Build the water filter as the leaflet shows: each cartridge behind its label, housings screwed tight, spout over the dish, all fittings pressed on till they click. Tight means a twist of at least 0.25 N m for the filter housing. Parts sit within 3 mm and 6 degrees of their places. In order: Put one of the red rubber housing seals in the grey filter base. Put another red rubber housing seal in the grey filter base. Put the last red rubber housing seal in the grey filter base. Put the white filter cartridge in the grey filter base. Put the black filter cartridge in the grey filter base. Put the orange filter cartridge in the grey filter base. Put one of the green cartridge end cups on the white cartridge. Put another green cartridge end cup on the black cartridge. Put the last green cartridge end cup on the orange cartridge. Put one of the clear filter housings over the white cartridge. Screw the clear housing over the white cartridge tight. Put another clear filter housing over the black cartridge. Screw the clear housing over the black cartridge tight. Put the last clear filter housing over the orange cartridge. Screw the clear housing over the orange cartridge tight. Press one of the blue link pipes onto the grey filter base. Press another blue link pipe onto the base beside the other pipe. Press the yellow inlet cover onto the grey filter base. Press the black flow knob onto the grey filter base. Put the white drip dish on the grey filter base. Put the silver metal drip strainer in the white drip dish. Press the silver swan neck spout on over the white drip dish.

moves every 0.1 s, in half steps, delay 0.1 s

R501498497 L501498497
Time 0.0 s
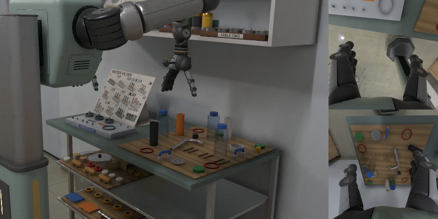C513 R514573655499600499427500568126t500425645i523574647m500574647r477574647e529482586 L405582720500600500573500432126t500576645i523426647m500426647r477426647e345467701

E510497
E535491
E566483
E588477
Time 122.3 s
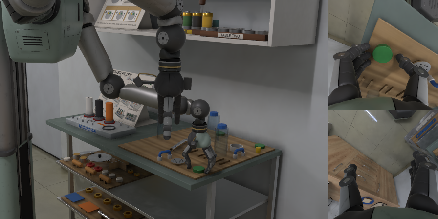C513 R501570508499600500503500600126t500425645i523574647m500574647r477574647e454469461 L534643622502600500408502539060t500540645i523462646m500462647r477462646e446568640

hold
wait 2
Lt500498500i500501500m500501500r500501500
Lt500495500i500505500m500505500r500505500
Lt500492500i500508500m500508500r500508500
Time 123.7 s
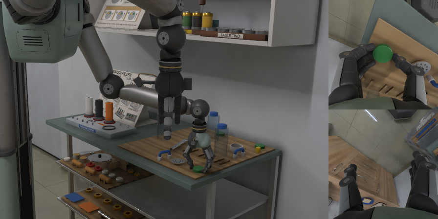C513 R501570508499600500503500600126t500425645i523574647m500574647r477574647e454469461 L534643622502600500408502539042t500529644i523474646m500469647r477475646e445568640

hold
Li500505499m500514497
L498496503r500501500
L496482505500498500500
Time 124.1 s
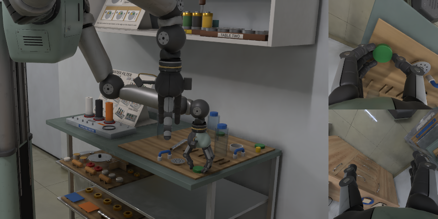C513 R501570508499600500503500600126t500425645i523574647m500574647r477574647e454469460 L534643622503600500408502539041t500528644i523474646m500469647r477479645e445568640

L493464510499496502500
L477450528499488504500
L459444547499478504500
L438446571499468504500
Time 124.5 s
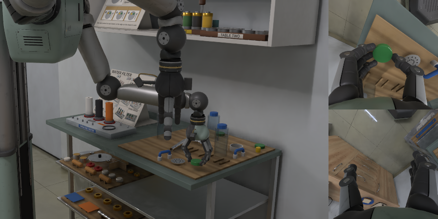C513 R501570508499600500503500600126t500425645i523574647m500574647r477574647e454469460 L532636625501600499406501535041t500528644i523474646m500469647r477479645e442569641

L420448590498460506500
L409454597498458506500
L405460597498456503500
L405466597502454501500
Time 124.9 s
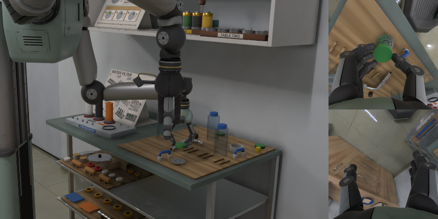C513 R501570508499600500503500600126t500425645i523574647m500574647r477574647e454469460 L516625642499600498400499509041t500528644i523474646m500469647r477479645e427575642

L402468597504454501500
L402468597506456499500
L399468597508454499500
L403470595510456497500
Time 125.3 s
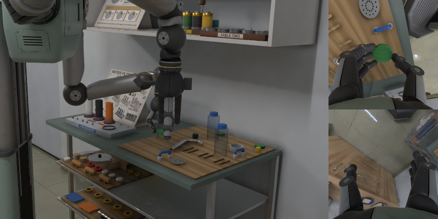C513 R501570508499600500503500600126t500425645i523574647m500574647r477574647e454469461 L493617665501600500404501471041t500528644i523474646m500469647r477479645e408577645

L403472595512456497500
L405474594512456497500
L404476598514454498500
L407478598514454498500
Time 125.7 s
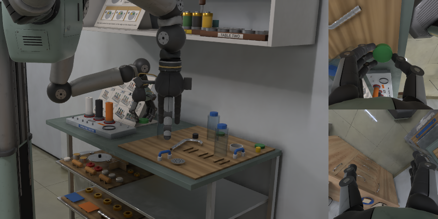C513 R501570509499600500503500600126t500425645i523574647m500574647r477574647e454469461 L472611686503600508420507441041t500528644i523474646m500469647r477479645e391575647

L407478601514456498500
L410480603513456499500
L412482604512456501500
L415484606509458501500
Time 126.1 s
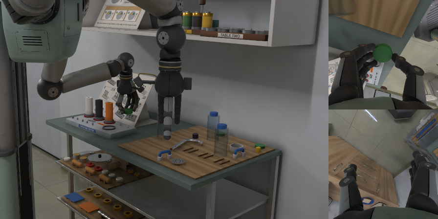C513 R501570509499600500503500600126t500425645i523574647m500574647r477574647e454469461 L455607705500599517441514420041t500528644i523474646m500469647r477479645e381573648

L416486612507458500500
L422488611504460501500
L423490612503460502500
L424492615500462503500
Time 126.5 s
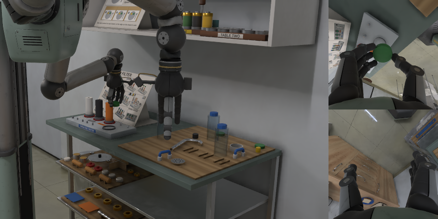C513 R501570509499600500503500600126t500425645i523574647m500574647r477574647e454469461 L435603732493598520472518406041t500528644i523474646m500469647r477479645e383573653

L424492618497464500500
L426494619494464498500
L429496619494466498500
L429496619492468497500
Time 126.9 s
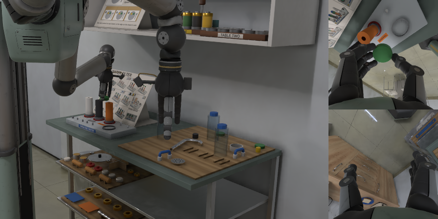C513 R501570509499600500503500600126t500425645i523574647m500574647r477574647e454469461 L419602757489598514500514401041t500528644i523474646m500469647r477479645e391572668

L425496621490468493500
L425500621491468491500
L426504615493472490500
L434512601495476489500
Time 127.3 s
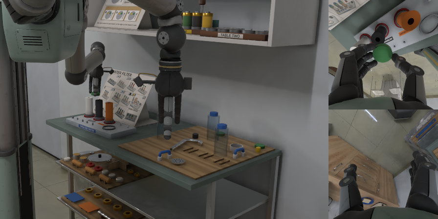C513 R501570509499600500503500600126t500425645i523574647m500574647r477574647e454469461 L402602783492600504525506403041t500528644i523474646m500469647r477479645e399564691

L444518583498480489500
L458522558500484493500
L473524537502490497500
L485518517
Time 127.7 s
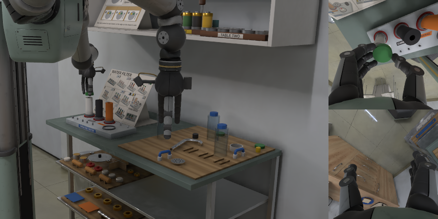C513 R501569509499600500503500600126t500425645i523574647m500574647r477574647e454469461 L392607800499600501539501408041t500528644i523474646m500469647r477479645e402550709

L495504504503500500500
hold
hold
hold
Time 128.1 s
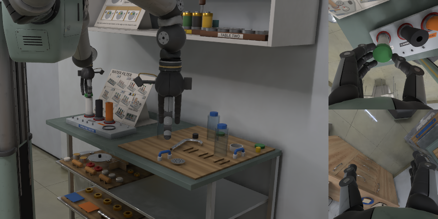C513 R501570509499600500503500600126t500425645i523574647m500574647r477574647e454469461 L391608801500600502539502408041t500528644i523474646m500469647r477479645e402547711

hold
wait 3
L499498494
hold
hold
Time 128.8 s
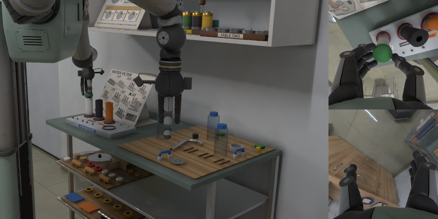C513 R501570509499600500503500600126t500425645i523574647m500574647r477574647e454469461 L391608801500600502539502408041t500528644i523474646m500469647r477479645e402548711

hold
hold
L501500498498500499500
L503502500497500500500
L501506498
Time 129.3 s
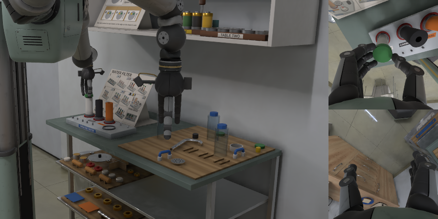C513 R501570509499600500503500600126t500425645i523574647m500574647r477574647e454469461 L391608801500600501539501408041t500528644i523474646m500469647r477479645e402547711

L498508499
L497506498
L498506499
L498508496
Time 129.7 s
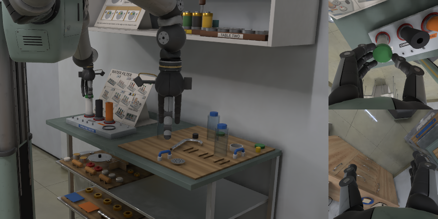C513 R501570509499600500503500600126t500425645i523574647m500574647r477574647e454469461 L391610801499600501539501408041t500528644i523475646m500469647r477479645e403547712

L498510496
L498510499
L498496499
hold
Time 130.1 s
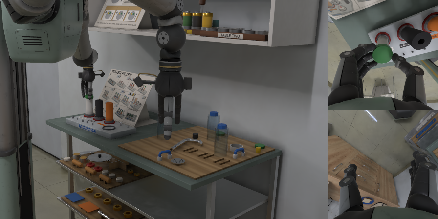C513 R501570509499600500503500600126t500425645i523574647m500574647r477574647e454469461 L392611801499600501539501408040t500528645i523475646m500470646r477479645e403547712

hold
hold
hold
hold
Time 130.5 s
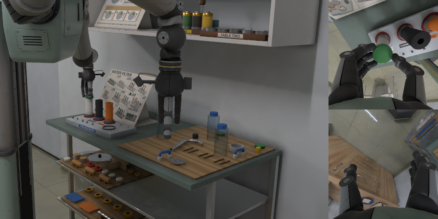C513 R501570509499600500503500600126t500425645i523574647m500574647r477574647e454469461 L391611801499600501539501408040t500528645i523474646m500470647r477479645e403547712

hold
L498492499
L498484499
hold
hold
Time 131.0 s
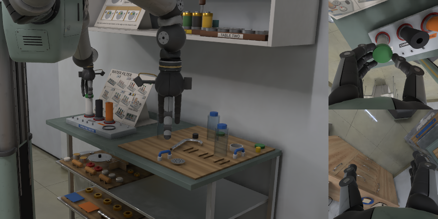C513 R501570509499600500503500600126t500425645i523574647m500574647r477574647e454469461 L392609801499600501539501408040t500528645i523474646m500470647r477479645e403547712

hold
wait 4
L497498498500500497500
L496498499496500495500
L494500501495500494500
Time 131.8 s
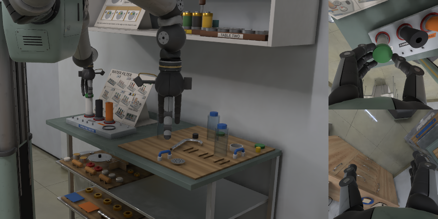C513 R501570509499600500503500600126t500425645i523574647m500574647r477574647e454469461 L391609801500600501539501408040t500528645i523474646m500470647r477479645e403547712

L497504500
L498508499
L498506499
L498504499
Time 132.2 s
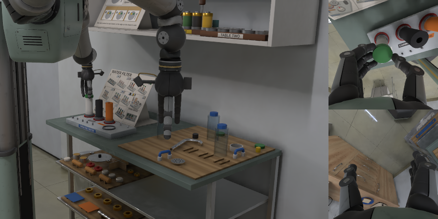C513 R501570509499600500503500600126t500425645i523574647m500574647r477574647e454469461 L391610801503600498539497408040t500528645i523474646m500470647r477479645e402544714

L498506499
L497506498
L497506498
L500504497
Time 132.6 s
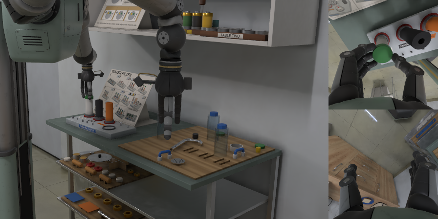C513 R501570509499600500503500600126t500425645i523574647m500574647r477574647e454469461 L391612801503600498539497408040t500528645i523474646m500470647r477479645e403544714

L500500497
hold
hold
L498498499
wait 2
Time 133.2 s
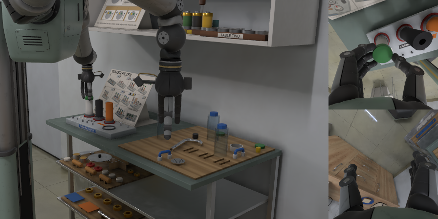C513 R501570509499600500503500600126t500425645i523574647m500574647r477574647e454469461 L391613801503600498539497408040t500528645i523474646m500470647r477479645e403544714

Lt500495499i500503499m500506499
Lt500500501i500501500m500501500
Lt500501500i500499500m500499500r500499500
Li500499500
Lt500501499i500498500m500499500r500498500
Lm500499500r500498500
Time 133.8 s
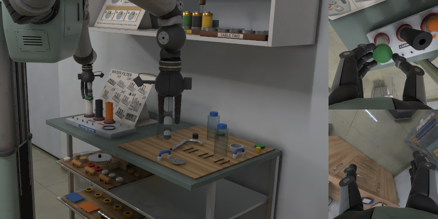C513 R501570509499600500503500600126t500425645i523574647m500574647r477574647e454469461 L391613801503600498539497408044t500530645i523473646m500468647r477479645e403544714

Lt500505500i500495500m500495500r500494500
Lt500509500i500491500m500491500r500487501
Lt500507500m500493500r500487501
Lm500497500
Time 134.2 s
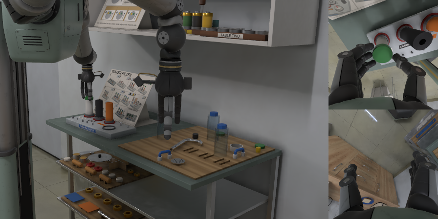C513 R501570509499600500503500600126t500425645i523574647m500574647r477574647e454469461 L391613801503600498539497408051t500534645i523469646m500464647r477473646e403544714

Lm500501499
hold
Lm500502500
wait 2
L500480497t500502500i500498500m500499500r500498500
